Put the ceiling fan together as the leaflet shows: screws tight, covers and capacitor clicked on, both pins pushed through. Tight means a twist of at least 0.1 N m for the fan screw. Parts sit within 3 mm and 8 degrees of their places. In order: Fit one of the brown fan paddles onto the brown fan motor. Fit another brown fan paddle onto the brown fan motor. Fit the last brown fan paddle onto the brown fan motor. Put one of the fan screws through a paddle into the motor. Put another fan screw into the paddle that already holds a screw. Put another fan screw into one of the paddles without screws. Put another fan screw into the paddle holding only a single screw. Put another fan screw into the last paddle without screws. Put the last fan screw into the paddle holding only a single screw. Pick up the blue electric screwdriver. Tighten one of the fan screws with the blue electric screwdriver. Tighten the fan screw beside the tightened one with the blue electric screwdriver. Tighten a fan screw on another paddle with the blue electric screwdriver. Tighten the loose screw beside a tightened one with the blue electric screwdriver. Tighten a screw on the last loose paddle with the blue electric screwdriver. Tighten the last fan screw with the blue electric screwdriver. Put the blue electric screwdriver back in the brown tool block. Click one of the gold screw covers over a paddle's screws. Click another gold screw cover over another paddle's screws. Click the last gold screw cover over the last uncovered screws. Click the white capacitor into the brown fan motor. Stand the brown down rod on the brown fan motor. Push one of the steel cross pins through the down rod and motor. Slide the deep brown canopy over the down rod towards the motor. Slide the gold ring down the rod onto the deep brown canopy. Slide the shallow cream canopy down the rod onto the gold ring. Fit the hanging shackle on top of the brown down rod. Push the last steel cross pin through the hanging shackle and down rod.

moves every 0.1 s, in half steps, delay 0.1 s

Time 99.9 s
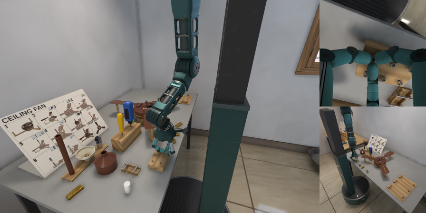C524 R507622388501600500451501413006t500489637i510506637m490506636e533525412

Rt500505500i496497500m504498500
Rt500501499i498499498m502499498
Rt500503496i495497495m505497495
Rt500504495i493496493m507496493
R502492499
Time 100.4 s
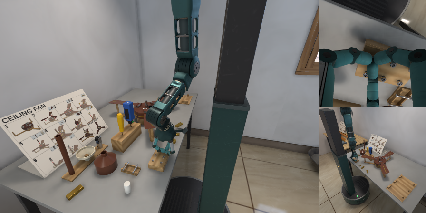C524 R507622388501600500451501413005t500490637i510506637m491505637e533525412

R500482497t500504497i493496495m507496495
R493468490498500504500
R481454477493498508500
R462448456487498512500
R446446441480496517500
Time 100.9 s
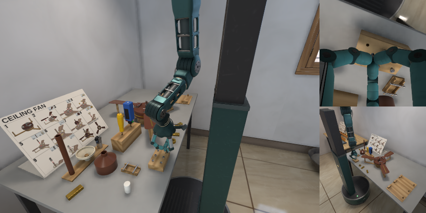C524 R503613383495600495452494412005t500490636i510506637m491505637e535525415

R437442435477496519500
R435438439479496518500
R433432443479496518500
R431430447480496520500
R425432456480496520500
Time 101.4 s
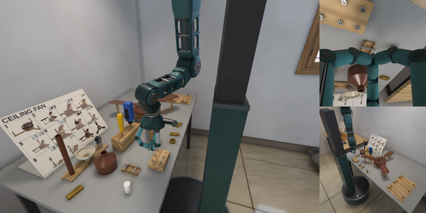C524 R485596367480595476458469414005t500490636i510506637m491505637e534525413

R419436465483496520500
R410444480487498520500
R405454496492500519500
R403466520496500515500
R404474539500502513500
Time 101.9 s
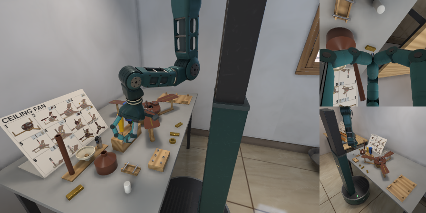C524 R462582363466588466466455417005t500490636i510506637m491505637e530526406

R407484556503502510500
R410490570509502508500
R417494579512504506500
R427494586512504503500
R440496594513504500500
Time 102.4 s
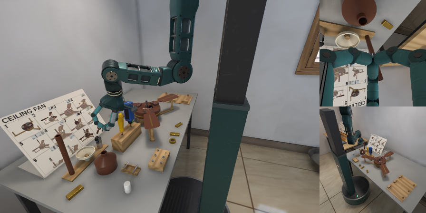C524 R439579381460587472467458415005t500490636i510506637m491505637e520527400

R450498600512504499500
R459504603513504498500
R469506605514504495500
R476504605514504495500
R482500606512504493500
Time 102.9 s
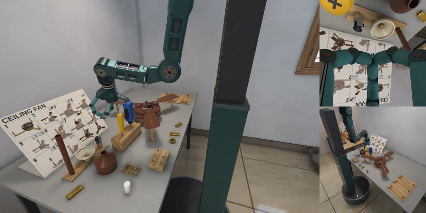C524 R429579409462591482464467412005t500490636i510506637m491505637e510526401

R490500610511504492500
R497502614513504490500
R506502612512504489500
R514502612512504489500
R521502609510504487500
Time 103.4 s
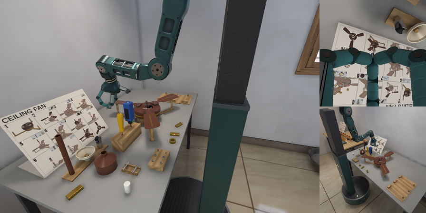C524 R429580438470595491459479411005t500490636i510506637m491505637e502524407

R526502605510504487500
R531504602508504487500t500503498i492496494m507496494
R537508600506504485500
R544506602506504485500
R550504600506504485500
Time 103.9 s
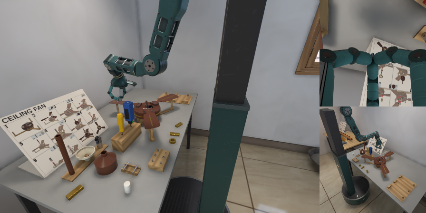C524 R438581465482598498455490411005t500490636i510506637m491505637e496521417

R556504595505504484500
R558506589505504484500
R563512588504504485500
R566524583502502483500
R559542563502502486500
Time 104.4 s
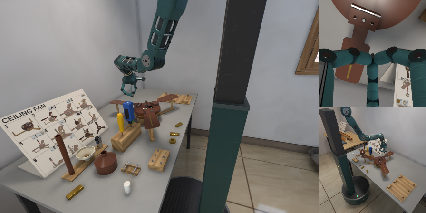C524 R454584489496600501451499413005t500489637i509505637m491505637e494517428

R546556538501502492500
R528552514
R513536500
R504518495500500500500
R500506497
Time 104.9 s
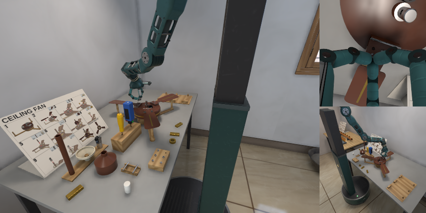C524 R461595494500600500451500413005t500489637i509505637m491505637e494515432

hold
hold
R500506500
R502514499
R502516499
R501512502
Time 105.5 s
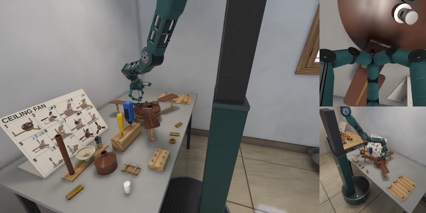C524 R461597494500600500451500413005t500489637i509505637m491505637e493515433

R501508502
hold
R500502497
R502500496
R503500498
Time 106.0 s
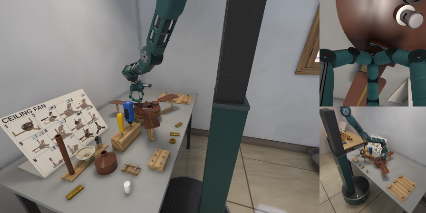C524 R461598494500600500451500413005t500489637i509505637m491505637e493515433

R504500502
R500500503
R497502502
R496502498
R499502496
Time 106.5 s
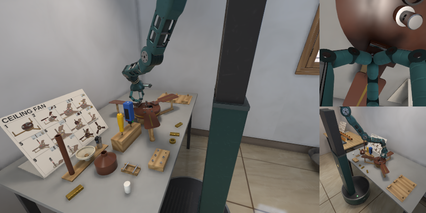C524 R461599494500600500451500413005t500489637i509505637m491505636e493514434

R504500495
R506500498
hold
R501502504
hold
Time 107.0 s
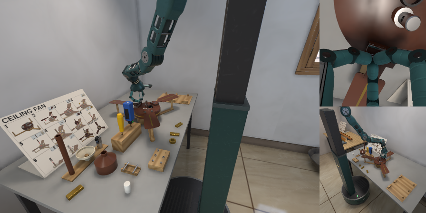C524 R462599494500600500451500413005t500489637i509505637m491505636e494515433

R497502502
hold
hold
hold
R500496500
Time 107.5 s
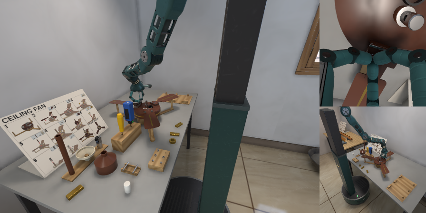C524 R462599494500600500451500413005t500489637i509505637m491505636e493514434

R500490500
R500480500
R500476497
R500484497
R502494499
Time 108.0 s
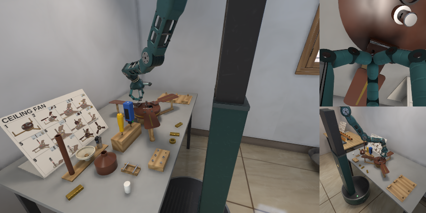C524 R462595494500600501451500413005t500489637i509505637m491505636e495516432

hold
hold
R498508501
R500514503
R500516503t500504497m506496496
R500512500
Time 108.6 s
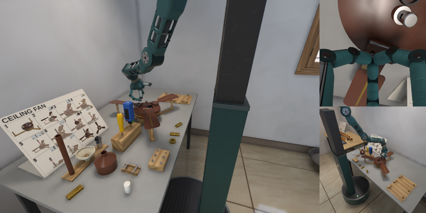C524 R462597494500600500451500413005t500489637i509505637m491505636e494515433

R502508499
hold
R503502500
R500500503
R497502500
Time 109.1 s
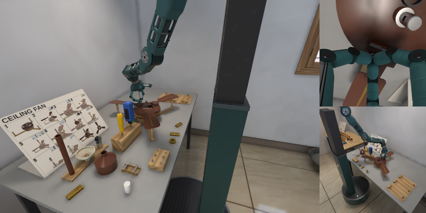C524 R462598494500600500451500413005t500489637i509505637m491505636e494515433

R496502498
R499502496
R504502495
R506502498
R504500502
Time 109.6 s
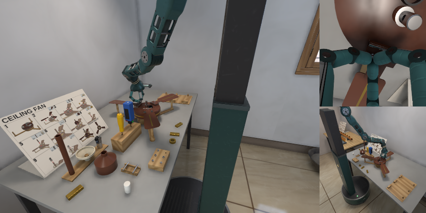C524 R462599494500600501451500413005t500489637i509505637m491505636e494515433

R500502503
R497502502
R498502497
R499502496
hold
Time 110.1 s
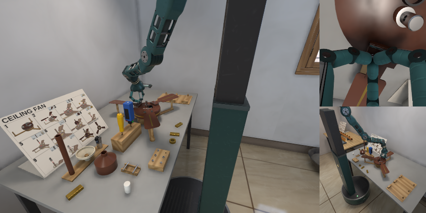C524 R462599494500600500451500413005t500489637i509505637m491505636e493515433

R502502499t500505497i494497496
R500502500
Rm505497497
Rt500504497
hold
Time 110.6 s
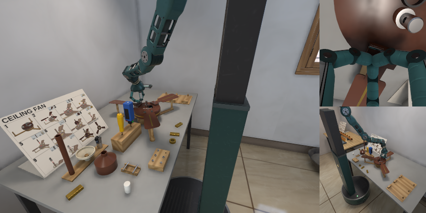C524 R462600494500600500451500413000t500491636i506504634m493504635e493515433

hold
Rt500501498i499500499m501499498
Rt500495500i506503501m495503500
Rt500491500i510506501m490506501
Rt500491501i510506502
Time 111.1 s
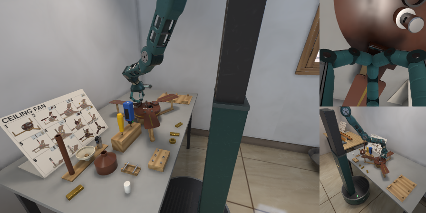C524 R462600494500600500451500413005t500488636i509505635m491505635e493515433

hold
hold
hold
hold
hold
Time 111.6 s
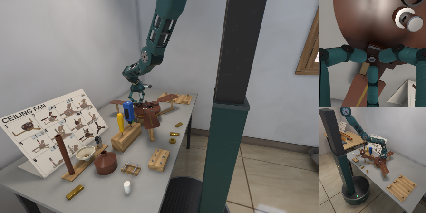C524 R462600494500600500451500413022t500481637i517510636m483510636e493515433

R498476504
R495450506502500499500
R487422500503500500500
R478408487501500504500
R463420460500502510500
